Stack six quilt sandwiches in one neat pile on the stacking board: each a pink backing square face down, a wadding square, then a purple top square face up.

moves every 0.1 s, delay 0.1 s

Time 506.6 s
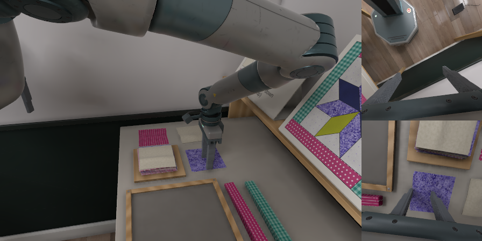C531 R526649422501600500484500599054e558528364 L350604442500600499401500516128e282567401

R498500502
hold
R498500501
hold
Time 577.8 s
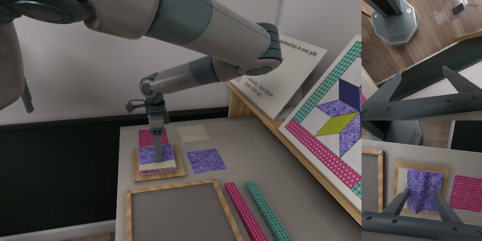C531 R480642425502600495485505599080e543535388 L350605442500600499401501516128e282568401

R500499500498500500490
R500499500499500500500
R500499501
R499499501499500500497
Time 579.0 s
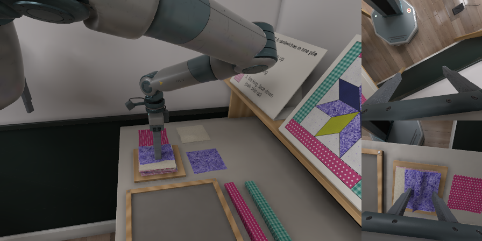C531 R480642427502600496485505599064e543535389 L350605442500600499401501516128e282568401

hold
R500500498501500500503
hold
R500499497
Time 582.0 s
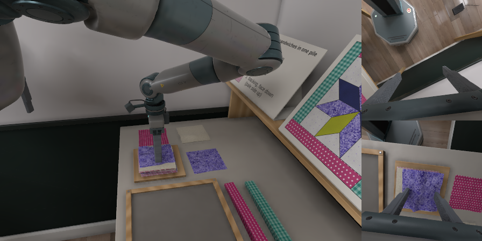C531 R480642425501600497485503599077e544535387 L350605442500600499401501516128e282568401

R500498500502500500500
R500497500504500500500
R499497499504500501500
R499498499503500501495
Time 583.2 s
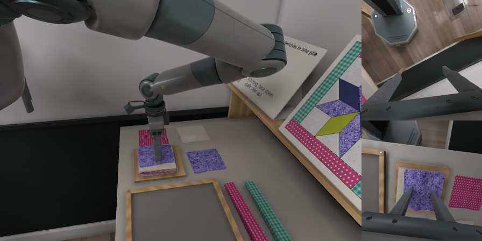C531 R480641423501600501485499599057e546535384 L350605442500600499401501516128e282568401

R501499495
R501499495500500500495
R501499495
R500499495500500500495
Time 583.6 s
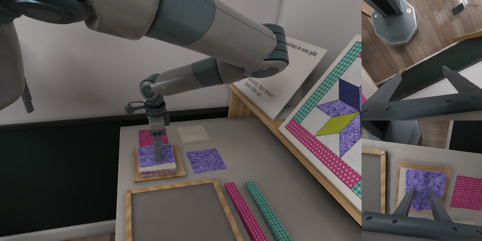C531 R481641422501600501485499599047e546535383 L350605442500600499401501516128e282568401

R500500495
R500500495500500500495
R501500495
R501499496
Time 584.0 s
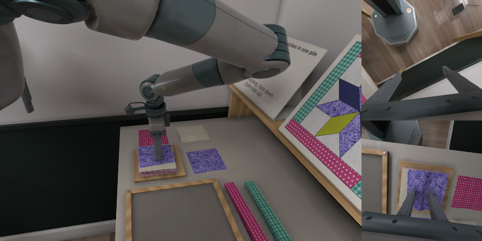C531 R481641421501600501485499599037e547535383 L350605442500600499401501516128e282568401

hold
R500499498
hold
R500499499500500500504
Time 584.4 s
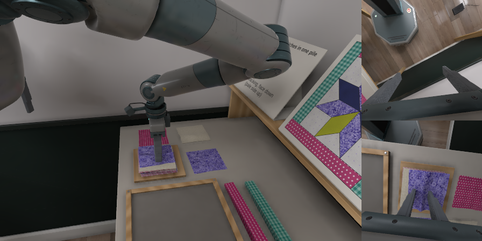C531 R481641420501600501485499599037e547535382 L350605442500600499401501516128e282568401

hold
R500499499500500500496
hold
hold
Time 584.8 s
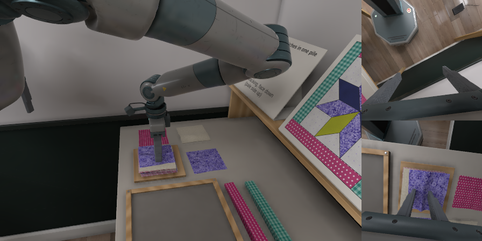C531 R481641420501600501485499599037e547535382 L350605442500600499401501516128e282568401

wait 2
R500500499
R500501499500500500504
Re497498504
R499500499500500500493
R500500499
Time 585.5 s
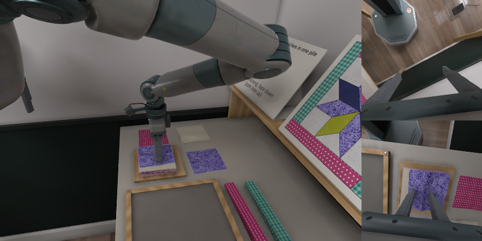C531 R481641420501600501485499599036e547535383 L350604442500600499401501516128e282567401

R500500498
R500500498
R500500497500500500497
hold
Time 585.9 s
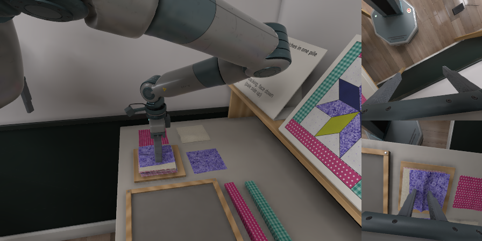C531 R481642420501600501485499599031e547535383 L350605442500600499401501516128e282567401

R499499497500500500497
hold
R500499497
hold
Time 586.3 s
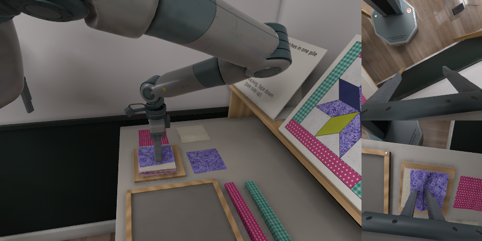C531 R481642419501600501485499599028e547535382 L350605442500600499401501516128e282567401

hold
R500499498
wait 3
R500500499495500499500
R500501499492500499500
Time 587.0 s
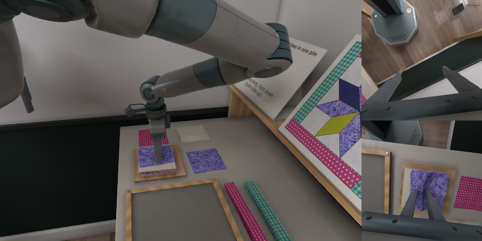C531 R481641419501600501485499599028e547535382 L350605442500600499401501516128e282567401

R499501500492500499500
R499500500495500499503
R500500499
R500500499500500500503
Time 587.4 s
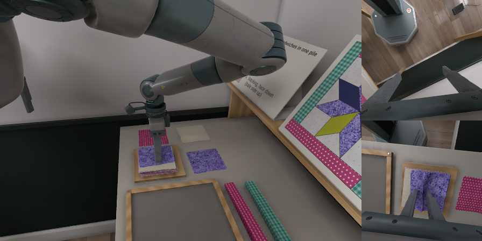C531 R481642419502600493486507599031e545534386 L349605442500600499401501516128e282567401

hold
R500500500501500500500
hold
R500501500501500500505
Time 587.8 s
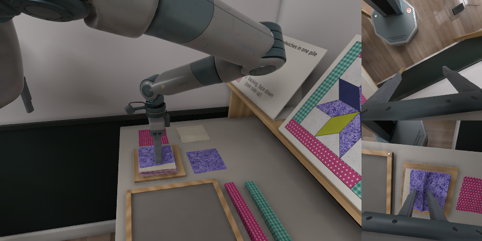C531 R481642419502600493486507599034e545534385 L350604442500600499401501516128e282567401

hold
R500501499501500500503
hold
R500500500501500500503
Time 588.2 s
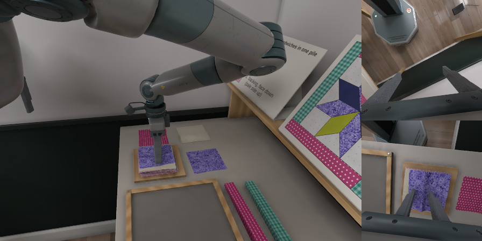C531 R481642419502600494485506599041e545535385 L349605442500600499401501516128e282567401

hold
hold
hold
R500500499501500500500
hold
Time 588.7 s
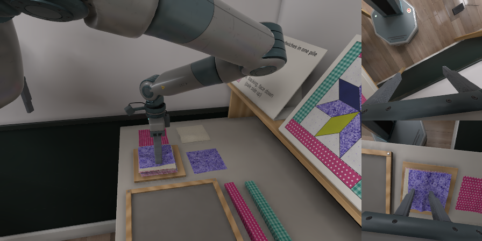C531 R481642419502600495485505599044e545535385 L350605442500600499401501516128e282567401

R500500499501500500505
hold
R500500499500500500497
hold
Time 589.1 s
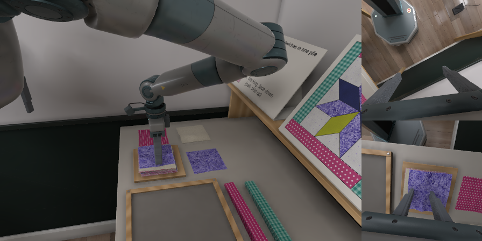C531 R481642419502600496485505599047e545535385 L350604442500600499401501516128e282567401

hold
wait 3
R500500499501500500500
R500500498502500500504
hold
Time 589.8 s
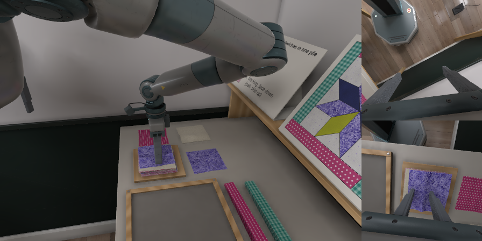C531 R481642419502600496485504599046e546535384 L350605442500600499401501516128e282567401

hold
R500500498
R500500498500500501503
hold
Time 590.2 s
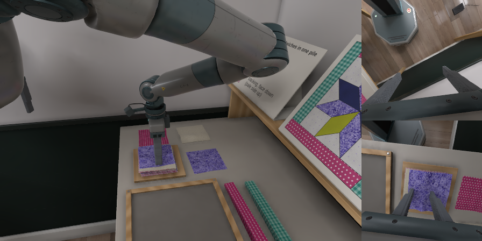C531 R481642418502600497485503599052e546535384 L350605442500600499401501516128e282567401

R500500498
R500500497
hold
hold
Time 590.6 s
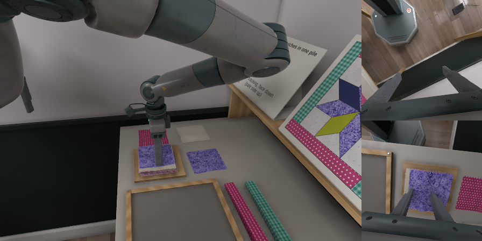C531 R481642418501600497485503599053e547535383 L350605442500600499401501516128e282567401

R500501498500500499505
hold
R499500499500500500497
hold
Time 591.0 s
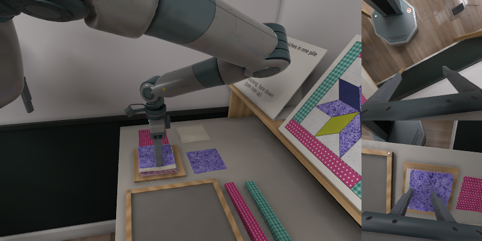C531 R481642418502600497485503599057e546535383 L350604442500600499401501516128e282567401

hold
R500500499
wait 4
R500498499
R500496499
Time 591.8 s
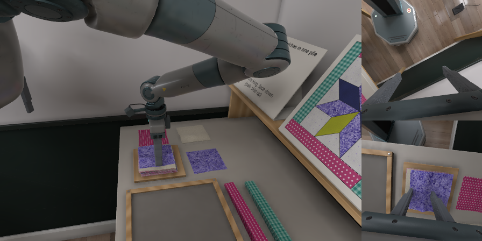C531 R481642418501600497485503599054e547535383 L350605442500600499401501516128e282567401

R499493500
R500490500
R502486502502500500500
R507483504504500500500
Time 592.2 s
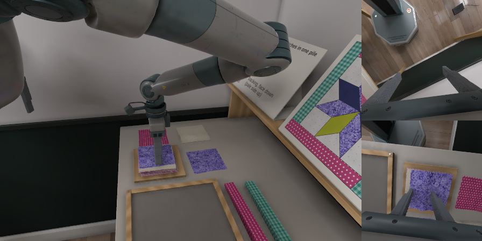C531 R481639418501600497485503599054e547534383 L350605442500600499401501516128e282567401

R511484507
R514486508
R511491506
hold
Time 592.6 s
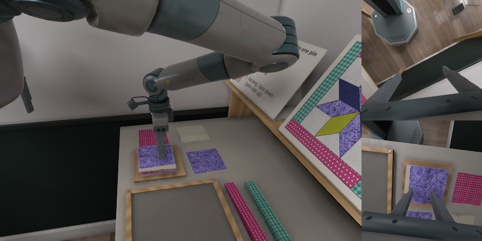C531 R485635420501600501485499599054e550530380 L350604442500600499401501516128e282567401

hold
hold
hold
R505501494503500501491
R510503489506499501478
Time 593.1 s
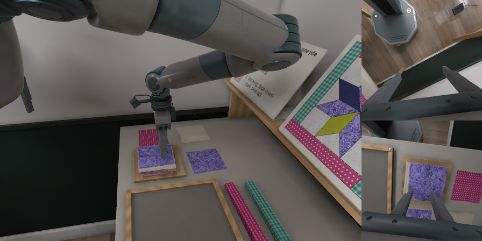C531 R486635421501600501485499599045e551530380 L350605442500600499401501516128e282567401

R515506480510499502500
R517506474512500502494
R515507474511500502500
R511507477509500501500
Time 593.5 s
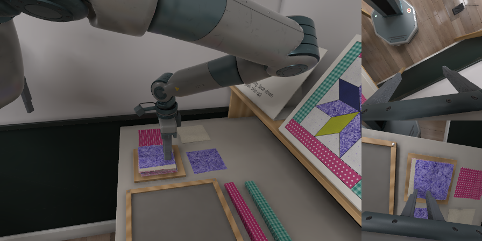C531 R491637414499599512485488598026e556530368 L350604442500600499401501516128e282567401

R506508485
R503508491503500500500
R501508496
R501506498501500500503
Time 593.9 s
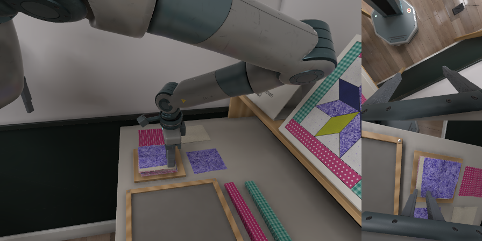C531 R492640411498599517485483597026e558531362 L350605442500600499401501516128e282567401

R500505499
R500503499500500500496
hold
hold
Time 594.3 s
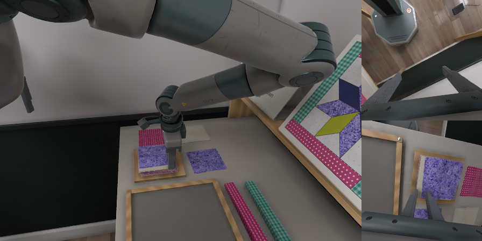C531 R492641411498599517485483597025e558532362 L350604442500600499401501516128e282567401

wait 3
R500500500
hold
R499501500
R499501500
R499501499
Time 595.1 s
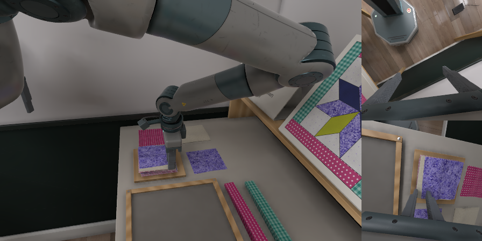C531 R492642411498599517485483597025e557532363 L350605442500600499401501516128e282567401

R500501499
hold
R500500500500500500503
R500500499501500500500
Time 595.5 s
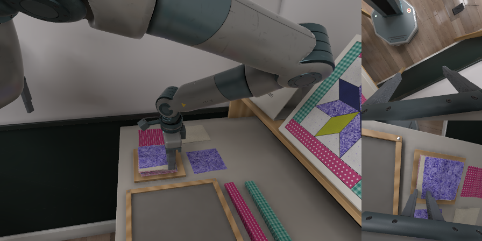C531 R492642411498599517485483597027e557532363 L350604442500600499401501516128e282567401

R500499499502500500493e501498501
hold
R500499498503500501500
R500500498503500501500
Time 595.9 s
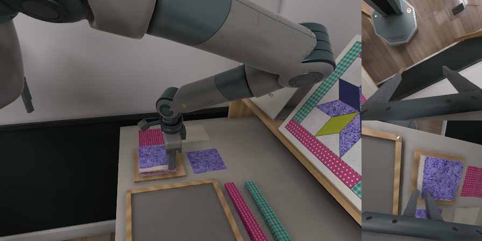C531 R493642411498598518485482597021e558532362 L350605442500600499401501516128e282568401

R500500497503500501496
R499500497504500501500
R499499497504500500500
R499499497505500501500
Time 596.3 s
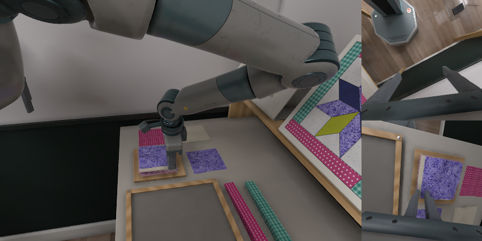C531 R493642410497598522485478596017e558532360 L350604442500600499401501516128e282568401

R499499497505500501500
R500499498
R500499499502500500503
hold
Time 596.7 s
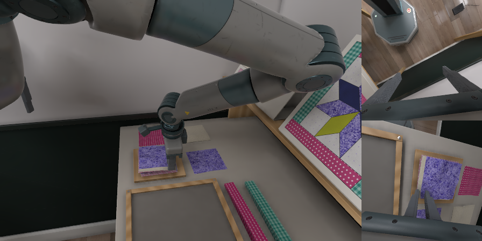C531 R493642410496596526486473595017e559532357 L350604442500600499401501516128e282568401

R499499500500500500496
hold
R500499499
hold
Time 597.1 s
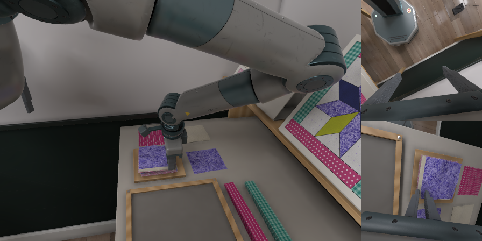C531 R493642410496596526486473595016e559532357 L350605442500600499401501516128e282568401

hold
hold
hold
R499499499500500500503
hold
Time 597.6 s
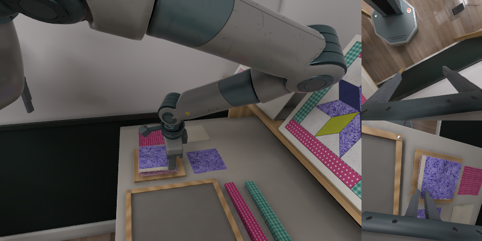C531 R493642410496596526486473595019e559532357 L350604442500600499401501516128e282568401

R500499499501500500494
R500499498503500500500
R500499498505500500500
R500499498506500501500
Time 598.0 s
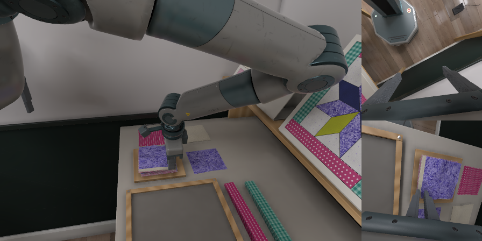C531 R493642410496596528486471595013e559532356 L350605442500600499401501516128e282568401

R499499498506500501500
hold
R499500499502500500503
hold
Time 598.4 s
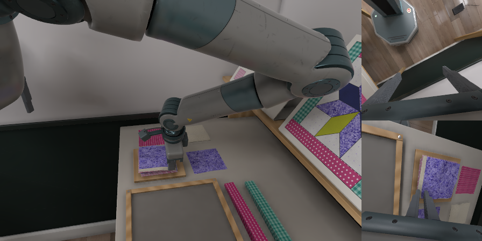C531 R493642409495594533486467593016e560533353 L350604442500600499401501516128e282568401

R500499500500500500495
hold
hold
hold
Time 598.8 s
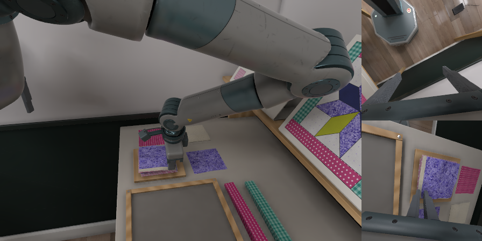C531 R493642409495594533486467593011e560533353 L350604442500600499401501516128e282568401

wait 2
R500498499498500499500
R500495499495500499504
R499491500493500499500
R496487500492500499506
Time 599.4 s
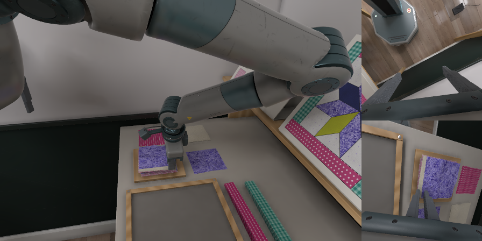C531 R493641409496596529486470594015e560532355 L350604442500600499401500516128e282568401

R488485499493500499500
R479485498494500499504
R466488497494500499500
R457493496494500499500e480516538
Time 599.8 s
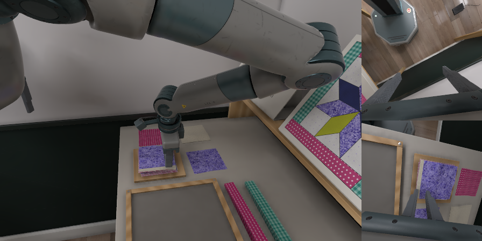C531 R488637409497597523486477596023e558532361 L350604442500600499401500516128e282568401

R454499496495500499500
R458503496496500499500
R468507496
R480509497499500500505
